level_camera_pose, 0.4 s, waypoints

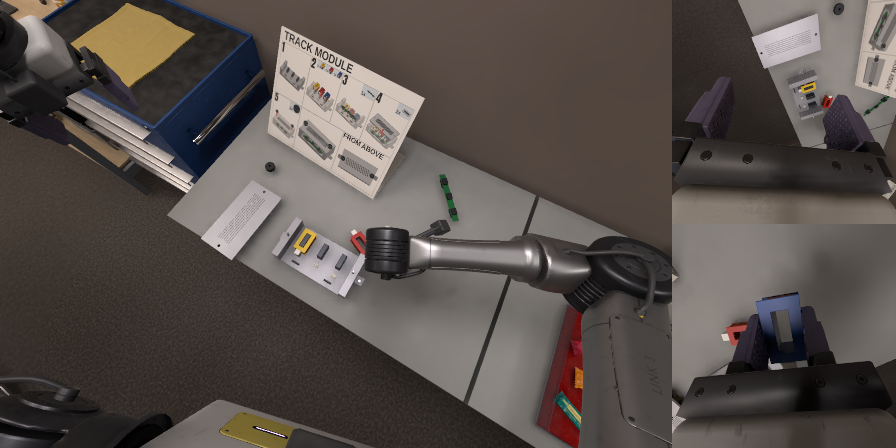R 143 585 158, 34 91 23, 56 0 -83, 36. L -344 287 280, 4 99 15, 86 -10 50, 94. Base. Head 14 69. Camera 711, 0 93 36, 100 0 0
R536646290534591523556500417036 L414572320504599515586490550094 B500500500 E500500

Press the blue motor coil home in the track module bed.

R512644289525591533579500439026 L414572320504599515586489550094
